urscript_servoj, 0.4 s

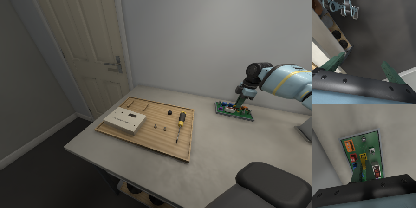R joints 123 79 -88 62 89 -93 -60, 456 -688 53, 1 1 -100, -69 73 0, 11. L joints 141 74 -76 124 114 -114 55, 362 353 209, 0 0 -100, 0 100 0, 110. Torso joints 355. Base. Head -25 36. Camera 211 -37 421, 73 -34 -59, -42 -91 0
servoj([2.1414, 1.3713, -1.5296, 1.0791, 1.5538, -1.6314, -1.0493]) # right
rq_move(229) # right
servoj([2.4538, 1.2979, -1.3298, 2.1593, 1.9951, -1.9817, 0.9626]) # left
rq_move(0) # left
set_torso([0.355])
set_base([0.000, 0.000, 0.0000])
set_head([-0.4367, 0.6283])

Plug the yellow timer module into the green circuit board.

servoj([2.1002, 1.3653, -1.5394, 1.0808, 1.5550, -1.5940, -1.0505]) # right
rq_move(255) # right
servoj([2.4537, 1.2971, -1.3300, 2.1589, 1.9950, -1.9816, 0.9629]) # left
set_base([0.000, 0.000, -0.0001])
